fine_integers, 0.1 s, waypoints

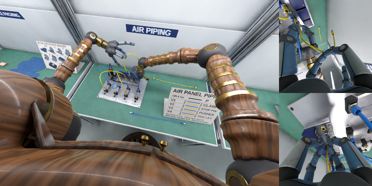R 692 230 106, 15 34 -93, -44 86 25, 26, tips 0 -22 179, 21 0 179, 1 24 180, -21 0 179. L 758 314 309, 28 -75 -60, 88 45 -16, 0, tips 0 7 164, 116 0 177, 0 -10 164, -116 0 177. Base. Camera 103 21 872, 49 13 -86, 25 -97 0
69157,22967,10637,-6181,28120,4484,2623,0,-2193,17905,2120,30,17856,115,2390,17979,-2149,-4,17889,75834,31429,30881,11304,20383,-7581,0,0,724,16362,11553,33,17742,-42,-960,16400,-11586,20,17709,0,0,0

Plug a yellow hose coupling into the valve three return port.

69956,21463,10811,-6182,28208,4365,3972,0,-3270,17906,3288,30,17855,-176,3159,17759,-3316,-4,17887,75792,31395,30899,11214,20393,-7616,0,0,-1121,14635,11545,32,17749,17,1857,13780,-11521,20,17753,-10,15,-2
